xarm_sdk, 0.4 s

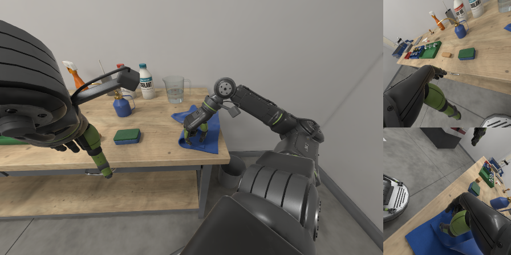R 312 -339 36, -1 -2 -100, 49 87 -3, 17, tips 15 24 125, 15 69 125, 6 44 74, -10 40 66, -22 39 59. L 357 -55 166, 0 0 -100, -100 0 0, 96, tips 15 12 123, 21 -106 124, 4 -106 125, -13 -107 122, -28 -104 102. Head -47 39. Camera 79 -66 394, 53 -57 -63, -73 -68 0
right.set_servo_cartesian([312.0, -338.7, 35.7, -178.5, 0.1, 150.4])
right.set_gripper_position(152)
right.move_thumb(14.9, 24.2, 124.6)
right.move_index(15.2, 69.1, 125.3)
right.move_middle(6.2, 43.5, 74.2)
right.move_ring(-9.6, 40.5, 65.9)
right.move_little(-21.6, 39.0, 59.4)
left.set_servo_cartesian([356.5, -54.9, 165.5, 180.0, 0.1, -90.0])
left.set_gripper_position(850)
left.move_thumb(15.0, 12.0, 123.1)
left.move_index(21.1, -105.6, 124.2)
left.move_middle(3.9, -106.2, 125.3)
left.move_ring(-12.6, -106.9, 121.5)
left.move_little(-28.2, -104.4, 102.2)
head.move(-47.2, 38.8)

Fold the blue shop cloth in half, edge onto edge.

right.set_servo_cartesian([310.0, -339.4, 13.6, -177.5, 0.1, 148.0])
right.set_gripper_position(153)
right.move_thumb(15.5, 23.9, 123.8)
right.move_index(15.2, 69.6, 125.0)
right.move_middle(6.1, 43.8, 73.5)
right.move_ring(-9.6, 40.5, 66.0)
right.move_little(-21.4, 39.0, 59.5)
left.set_servo_cartesian([355.9, -54.7, 165.7, 180.0, 0.0, -90.0])
